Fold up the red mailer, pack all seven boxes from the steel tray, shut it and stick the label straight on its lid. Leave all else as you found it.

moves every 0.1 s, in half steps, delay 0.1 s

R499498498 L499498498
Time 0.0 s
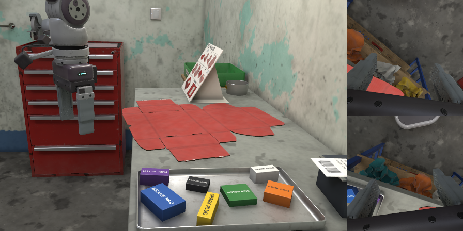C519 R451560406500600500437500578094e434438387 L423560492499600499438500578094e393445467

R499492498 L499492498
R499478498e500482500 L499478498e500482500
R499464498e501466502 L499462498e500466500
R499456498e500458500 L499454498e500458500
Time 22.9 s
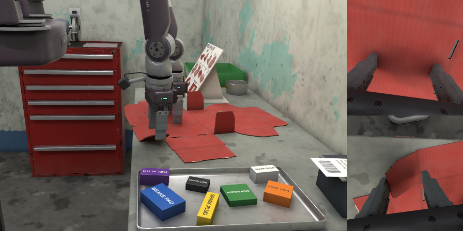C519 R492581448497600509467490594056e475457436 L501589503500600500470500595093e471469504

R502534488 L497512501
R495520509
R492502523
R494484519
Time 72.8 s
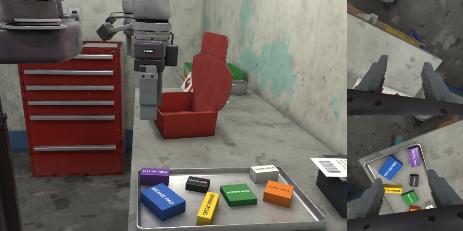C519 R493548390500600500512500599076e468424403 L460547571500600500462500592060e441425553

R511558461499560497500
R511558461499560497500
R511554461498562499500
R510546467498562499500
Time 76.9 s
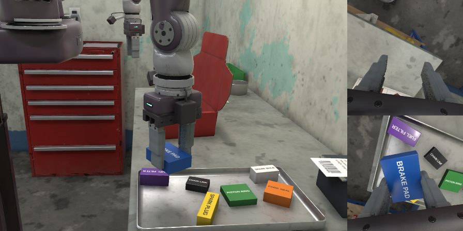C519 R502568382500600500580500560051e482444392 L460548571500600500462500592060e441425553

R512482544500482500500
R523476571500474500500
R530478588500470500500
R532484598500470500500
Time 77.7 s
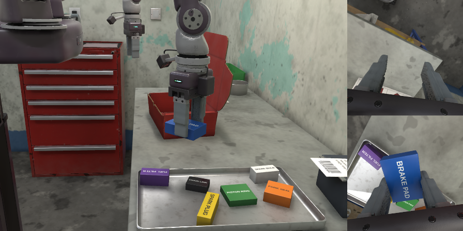C519 R512563412500600499556501583051e487440415 L460548571500600500462500592060e441425553

R530498602503470499500
R522500605503470499500
R512500606502472501500
R506500606501472498500
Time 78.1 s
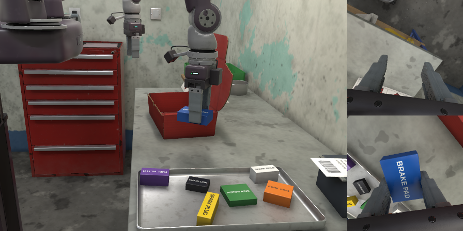C519 R518563435500600500536500593051e489442431 L460548571500600500462500592060e441425553

R497502606503470499500
R491502607502470501500
R488502606502472501500
R488502606503472499500
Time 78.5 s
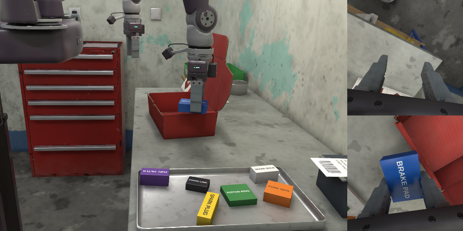C519 R518564458500600499514501599051e488444447 L460548571500600500462500592060e441425553

R490502606503470499500
R490502606502470501500
R488502606502470501500
R488502606503474499500
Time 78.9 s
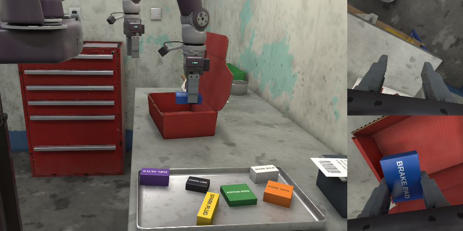C519 R515565482500600499492501600051e484448461 L460548571500600500462500592060e441425553

R488504606503478499500
R491502596502484501500
R492500574
R495500547503498499500
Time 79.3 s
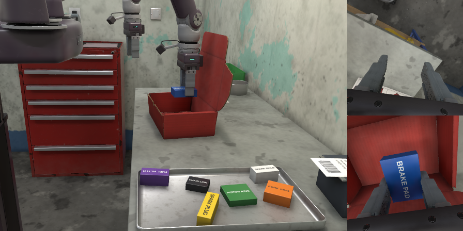C519 R512566504500600499476501597051e479455473 L460548571500600500462500592060e441425553

R497500519
hold
hold
hold
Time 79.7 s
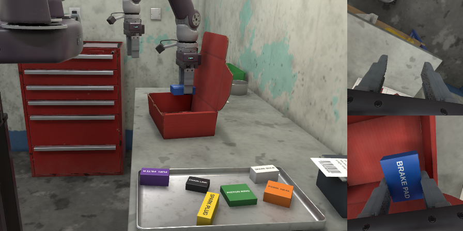C519 R511566511500600500475500597051e478457476 L460548571500600500462500592060e441425553

hold
hold
R497496496
hold
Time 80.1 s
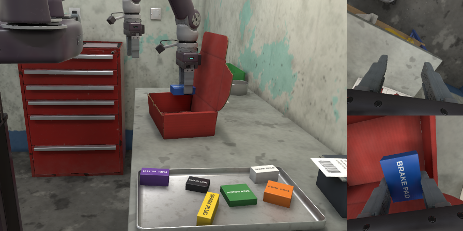C519 R511566511500600500475500597051e478457476 L460548571500600500462500592060e441425553

hold
hold
R499544497
R499588497
R499592497
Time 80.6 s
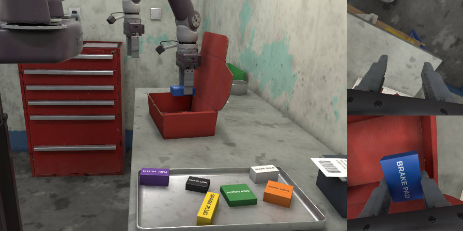C519 R511570510500600500475500597051e479460477 L460548571500600500462500592060e441425553

R499570497
R499544497
R496522498
R496506498
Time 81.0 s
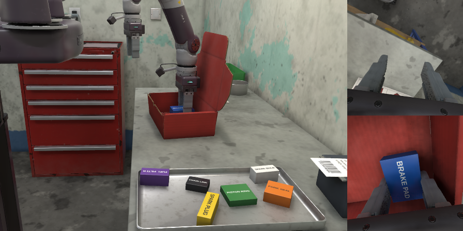C519 R512586510500600500475500597051e481474479 L460548571500600500462500592060e441425553

R499500497500500500514
R499498497500500500510
hold
hold
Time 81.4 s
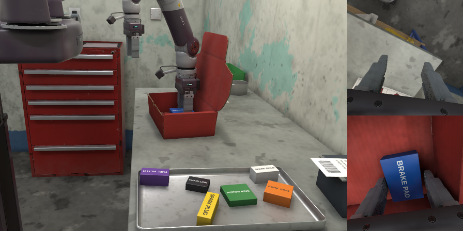C519 R511587510500600500475500597061e481475479 L460548571500600500462500592060e441425553

R499494497
R499466497
R499434497
R498408495
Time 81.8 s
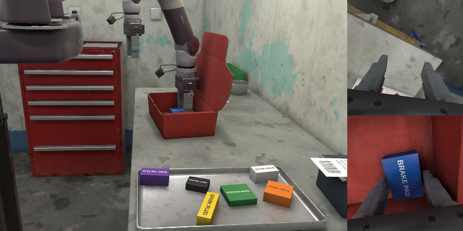C519 R511584510500600500475500597061e481472479 L460548571500600500462500592060e441425553

R497398487
R500410460
R505434427499500502519
R508466403
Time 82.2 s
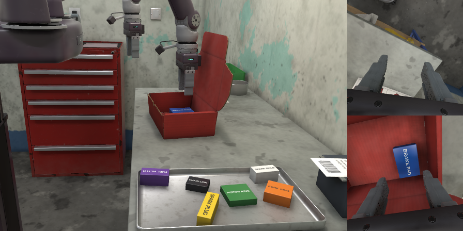C519 R512565507501600501475499597061e478455474 L460548571500600500462500592060e441425553

R509490391
R509500386497502501500
R507502387
R507502387
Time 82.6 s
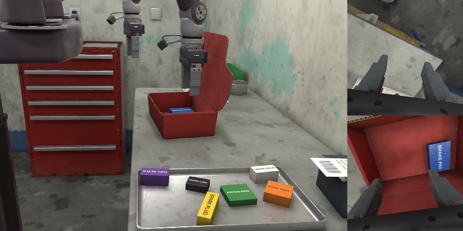C519 R515561485500600501476499597080e482446461 L460548571500600500462500592060e441425553

R507502387498502499500
R508502385
R509502386
R507502387499502502500e522494433 Le501500498
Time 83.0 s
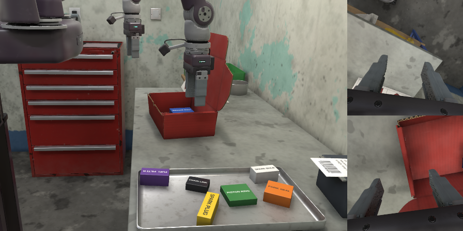C519 R517561461501600501476499597080e486443447 L460548571500600500462500592060e441425553

R502502387
R493502387498502499500
R484502387
R472500390497502501500
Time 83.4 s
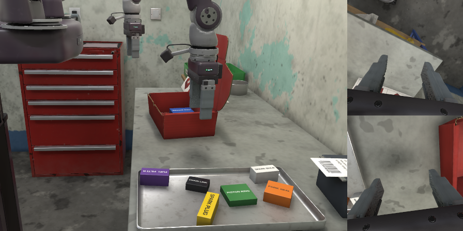C519 R519562437500600501477499597080e489441432 L460548571500600500462500592060e441425553

R465500391497502501500
R464500393
R470500394497502501500
R492504395497504501500
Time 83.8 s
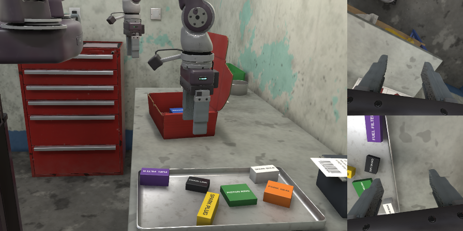C519 R513562413501600501478499598080e487440415 L460548571500600500462500592060e441425553

R523510400
R553516415
R574518432
R570516448498502499500
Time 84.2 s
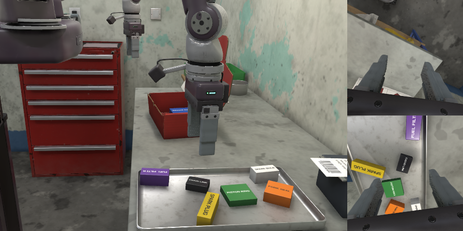C519 R518564393500600501480499598080e488445402 L460547571500600500462500592060e441425553

R554510464498502499500
R528504480
hold
hold
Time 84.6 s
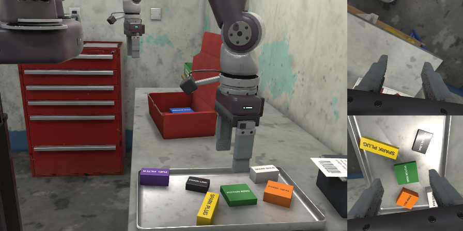C519 R530567385500600501481499598080e492453398 L460548571500600500462500592060e441425553

hold
hold
hold
hold
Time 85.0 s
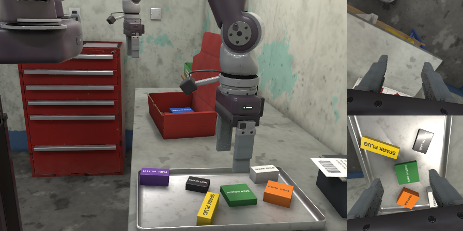C519 R530567385500600500481500598080e492453398 L460547571500600500462500592060e441425553

hold
R499498502
hold
hold
hold
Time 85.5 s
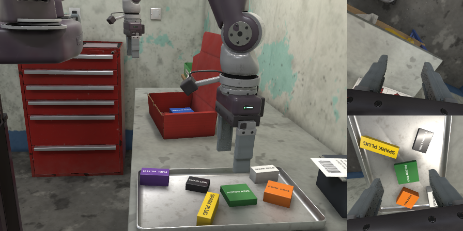C519 R531567385500600500481500598080e492453399 L460547571500600500462500592060e441425553

R510524503500500500492
R522552504
R524562505
R520562505
